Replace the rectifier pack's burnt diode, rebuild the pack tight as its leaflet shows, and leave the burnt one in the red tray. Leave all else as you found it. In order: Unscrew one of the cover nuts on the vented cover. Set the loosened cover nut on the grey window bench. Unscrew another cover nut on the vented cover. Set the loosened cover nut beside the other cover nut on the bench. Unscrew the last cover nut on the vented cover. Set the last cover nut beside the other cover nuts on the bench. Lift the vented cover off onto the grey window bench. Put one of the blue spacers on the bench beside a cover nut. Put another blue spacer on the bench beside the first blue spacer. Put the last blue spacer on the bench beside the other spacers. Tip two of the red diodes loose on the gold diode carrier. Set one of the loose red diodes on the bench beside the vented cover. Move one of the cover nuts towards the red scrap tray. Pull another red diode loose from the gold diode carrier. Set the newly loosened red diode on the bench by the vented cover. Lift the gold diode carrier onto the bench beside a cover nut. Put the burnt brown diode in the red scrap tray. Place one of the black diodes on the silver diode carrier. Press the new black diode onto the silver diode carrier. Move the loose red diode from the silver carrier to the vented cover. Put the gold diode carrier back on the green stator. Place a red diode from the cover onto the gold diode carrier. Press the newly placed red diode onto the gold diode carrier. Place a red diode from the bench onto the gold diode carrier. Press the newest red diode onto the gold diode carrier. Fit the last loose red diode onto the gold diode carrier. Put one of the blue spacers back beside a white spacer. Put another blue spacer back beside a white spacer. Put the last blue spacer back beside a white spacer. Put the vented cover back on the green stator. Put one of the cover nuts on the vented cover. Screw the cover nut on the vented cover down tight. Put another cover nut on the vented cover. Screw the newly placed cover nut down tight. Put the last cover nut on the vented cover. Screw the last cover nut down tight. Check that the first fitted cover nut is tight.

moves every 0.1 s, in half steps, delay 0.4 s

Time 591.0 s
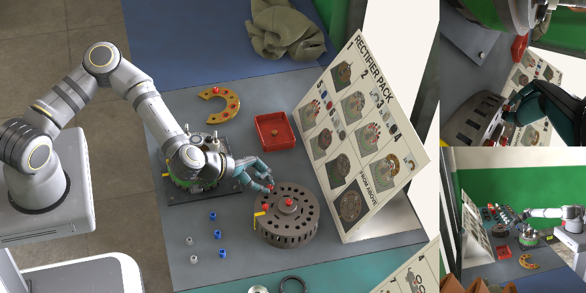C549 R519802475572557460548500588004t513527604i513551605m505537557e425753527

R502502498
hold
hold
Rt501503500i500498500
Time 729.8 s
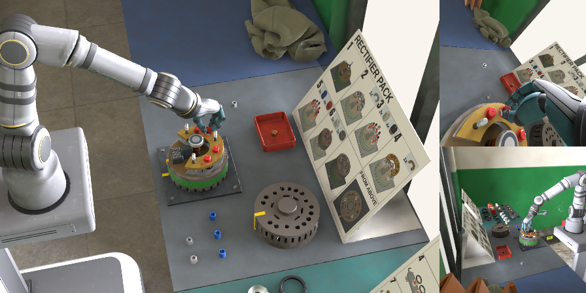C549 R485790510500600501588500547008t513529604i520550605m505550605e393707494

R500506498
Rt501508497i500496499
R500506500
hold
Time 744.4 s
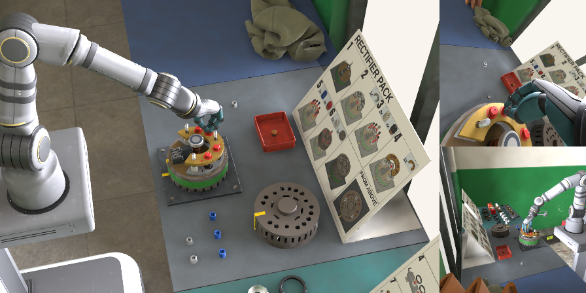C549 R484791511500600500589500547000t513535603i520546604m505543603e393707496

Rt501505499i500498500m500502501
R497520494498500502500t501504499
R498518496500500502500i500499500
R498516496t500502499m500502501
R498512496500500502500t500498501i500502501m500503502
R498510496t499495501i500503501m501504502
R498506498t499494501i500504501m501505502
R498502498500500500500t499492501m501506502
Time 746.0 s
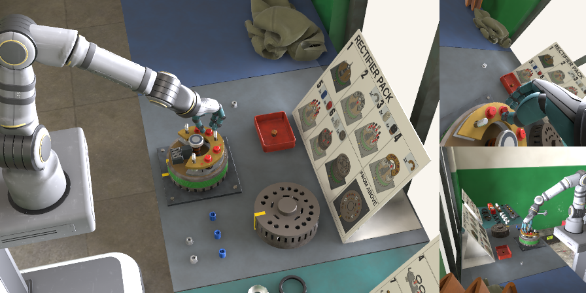C549 R484788510500600501588500547016t512526605i520554606m505555606e392707494

R518482480500490500500m500502500
R520486478500490500500i500502500
R522490476500492500500t500499500
R522494476500492500500
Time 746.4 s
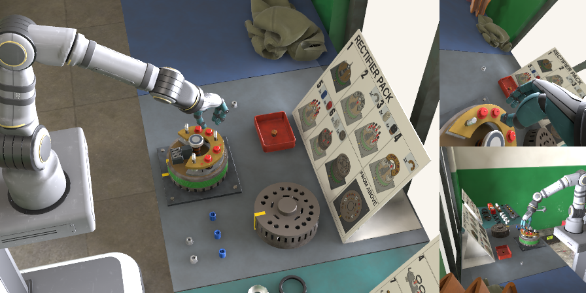C549 R486783509500600501585500553021t512522604i520556605m505557605e392706493

R522496476502492500500
R516498480
R512498483500496500500
R507498491500496500500
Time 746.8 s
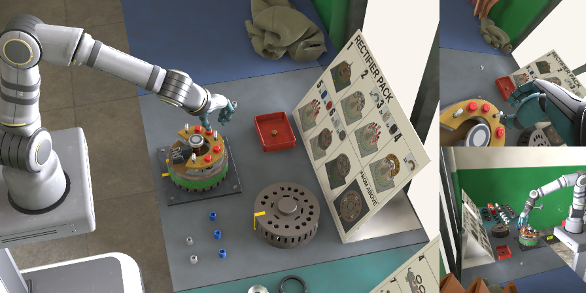C549 R490781505500600501582500558025t513520604i520558605m505559605e395707495

hold
hold
hold
R500500482500498500500
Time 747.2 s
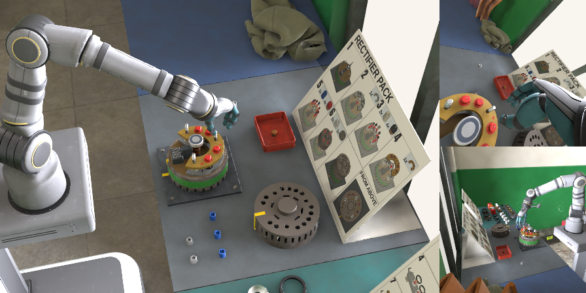C549 R492780502500600501579500561026t513520604i520558605m505559605e399709497

R500500460500496500500
R497500432500494500500
R495500414500492500500
R492508406500490500500
R488520405500488500500
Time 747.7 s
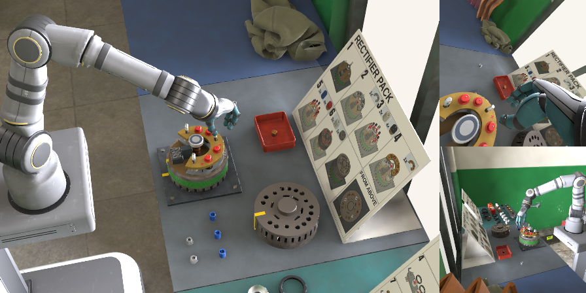C549 R493780501500600501579499562026t513520604i520558605m505559605e400709497

R485536409500490500500e548520499
R483548415500490500500e557530508
R484560423500490502500
R485566431498492502500e567542507
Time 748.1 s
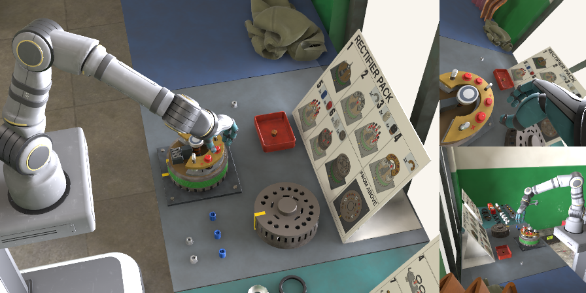C549 R492781487500600502575499566026t513520604i520558605m505559605e404710494

R487570449498494500500e566548513
R493570469
R497566486500498500500e546544515
R497556494e538542516
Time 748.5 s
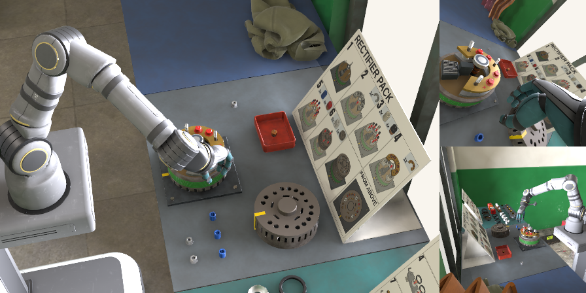C549 R489789471499600502571499571026t513520604i520558605m505559605e414714494

R500544498
R502530500
R500518500
hold
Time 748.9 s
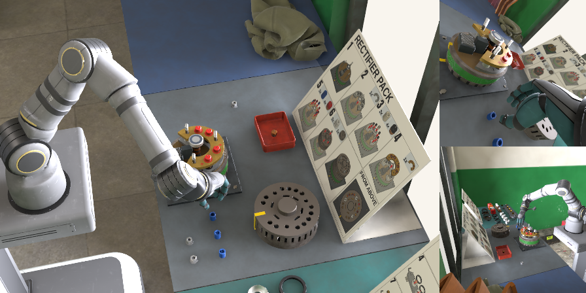C549 R487802464499600501569500573026t513520604i520558605m505559605e424722496

hold
hold
R502502500500502500500
R502508500500504500500
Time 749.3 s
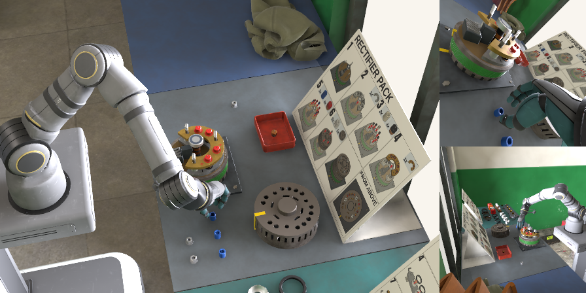C549 R487808464499600501568500573026t513520604i520558605m505559605e428727498

R500514500500506500500e507510509
R500518500500508500500
R500522502500508500500e510518517
R500522502500508500500
R500518502500506500500
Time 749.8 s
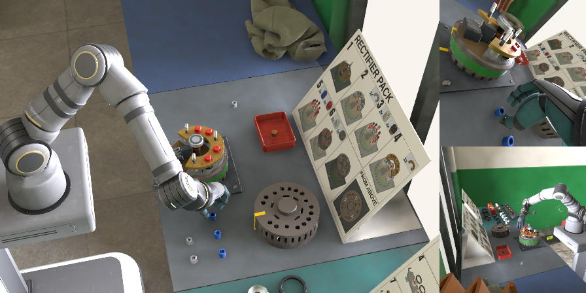C549 R487809464499600501569500572026t513520604i520558605m505559605e428727498

R500512500500506500500
R500506500
hold
hold
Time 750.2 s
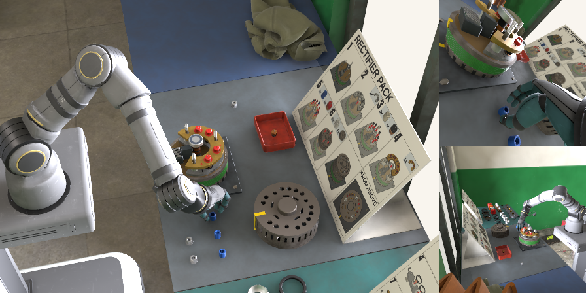C549 R487813464499600501573500568026t513520604i520558605m505559605e430730501

hold
Rt500506500i500496500m500495500
Rt500511500i500490500m500489500
Rt500503499i500500501m500499499
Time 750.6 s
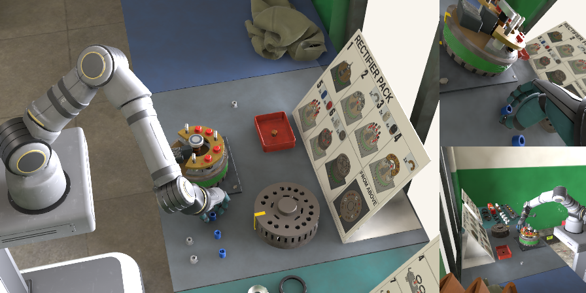C549 R487814464499600501575500567026t513520604i520558605m505559605e430731501

Rt501508498i500497499m500497498
Rt500503500i500497500m500496500
Rt500502501m500497501
Rt500497501i500500501m500502501
Rt500503498i500500499m500501499
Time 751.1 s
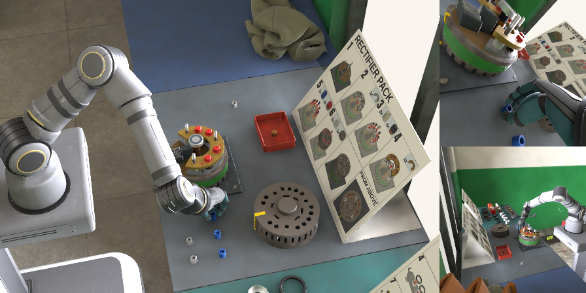C549 R487814464499600501575500567014t513527604i520554606m505553605e430731501

Rt501509496i499498498m500498498
Rt501511497i499494498m500494498
Rt500506499i499495499
Rt500507499i499494499
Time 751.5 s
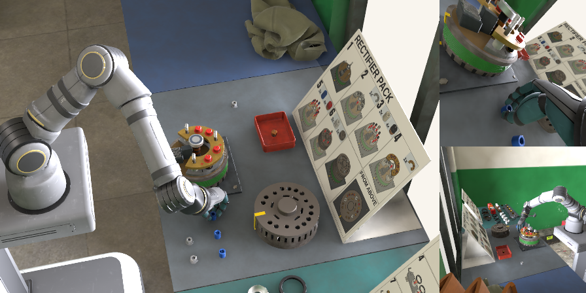C549 R487814464499600501575500567012t513528605i520552606m505552605e430731501

hold
Rt501509497
hold
hold
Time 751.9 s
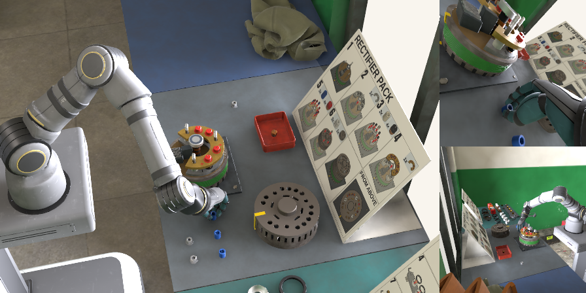C549 R487814464499600501575500567008t513530604i520551605m506550605e430731501

R500484500
R500466500
R500442502
R498424504e469472511
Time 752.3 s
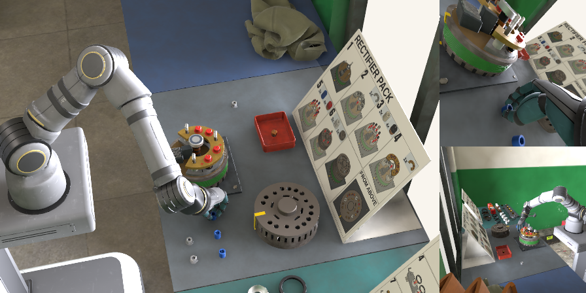C549 R487814464499600501575500567008t513530604i520550605m506550605e430731501

R493416513500498500500
R488416521t500509497
R485418530500498500500t501511496i499495498m499495498
R482422536500496500500t501512496i499494498m499494498
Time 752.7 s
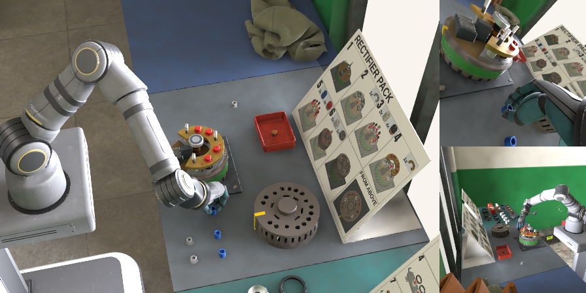C549 R487805465499600501575500567007t513530604i520550605m506550605e426727502

R478430544
R475438553502494502500e443480528
R476454559502494502500
R476470559500494500500
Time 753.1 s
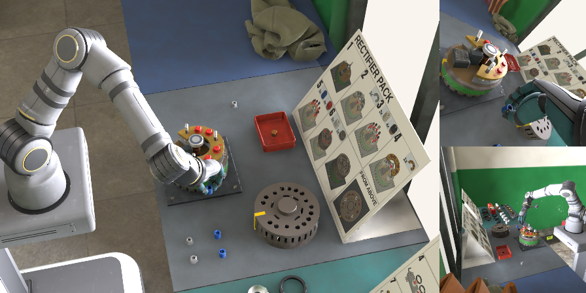C549 R485792469500600501574500567007t513531604i520550605m505550605e419722505

R479488554500494500500
R481498546500494500500
R487506533502494502500e482504520
R490508523
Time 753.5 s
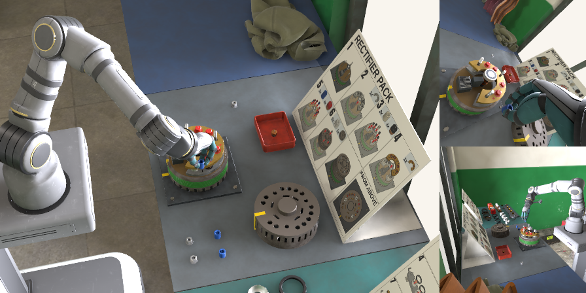C549 R480781479499600501571500570007t513531604i520551605m505550605e409717509

R495508513
hold
hold
hold
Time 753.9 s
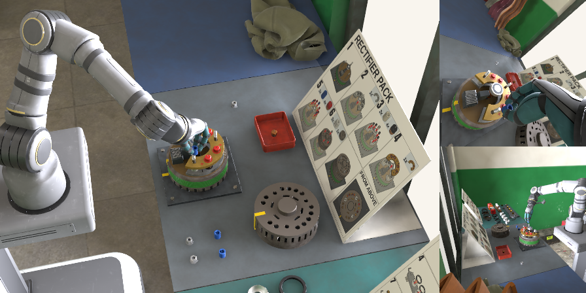C549 R477781487499600501569500572007t513531604i520551605m505550605e402717514

R502502500
R502506498
R502508498
R502508498
R502506500
R502504500
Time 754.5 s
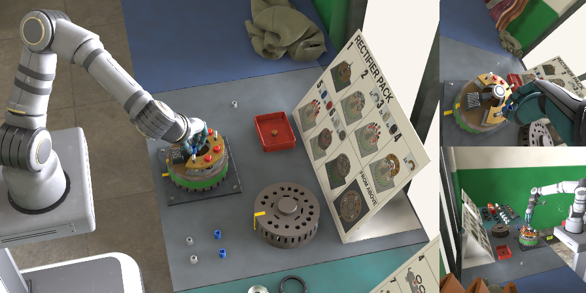C549 R476782488499600502569499573007t513531604i520551605m505550605e401717515

R500504500
R500506498t500511496
R500506498
R502508500
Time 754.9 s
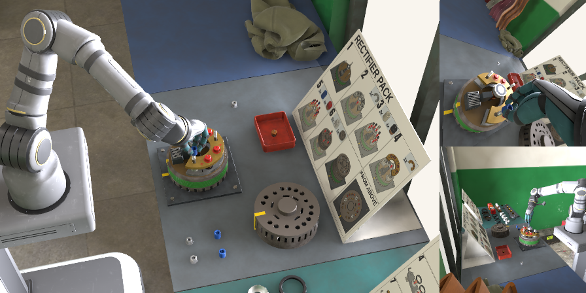C549 R476783488499600502569499573007t513531604i520551605m505550605e402717515

R502508500
R502508500
hold
hold
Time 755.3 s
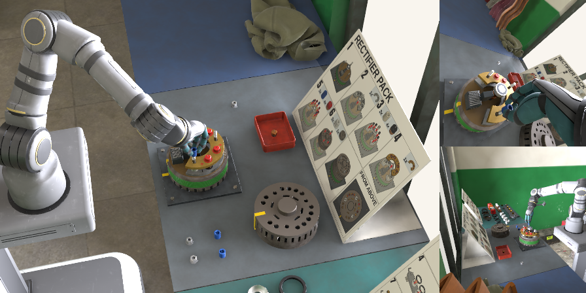C549 R476784488499600502569499573006t513531604i520550605m505550605e402717515

hold
R502504500
R502510500
R502516500
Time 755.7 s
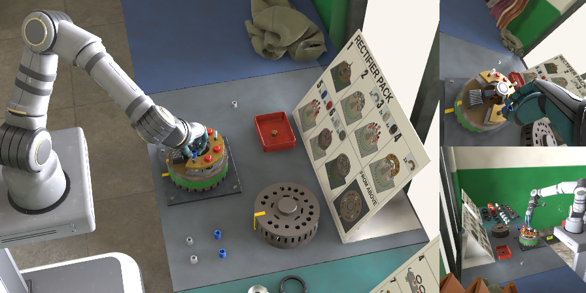C549 R476785488499600502569500573007t512531604i520550605m505550605e402718514

R502518500
R502518500
R504516500
R504514500
R502512500
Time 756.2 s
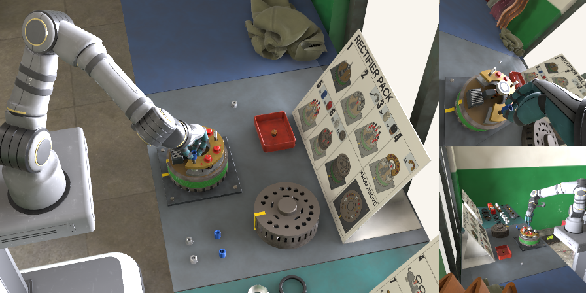C549 R476787488499600502569500573007t512531604i520550605m505549605e403718514

R502508500
R502506500
hold
hold
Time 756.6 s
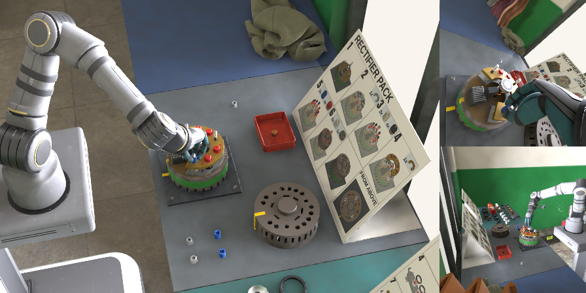C549 R476790488499600502569499573007t512530604i520550605m505549605e404718514

Rt500509497i500496499m500496498
Rt500503499i500499499m500499499
Rt500499500i500501500m500501500
Rt500499500i499502500m500501500
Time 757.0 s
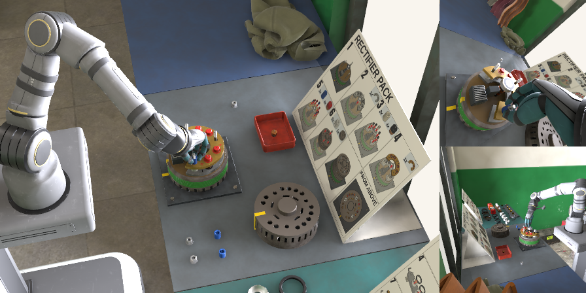C549 R476791488499600502569499573007t512530604i520550605m505549605e404718514

Rt500498500i500502500m500502500
Rt500498500i500503500m500503500
Rt500496500i500504500m500505500
hold
Rt500497500
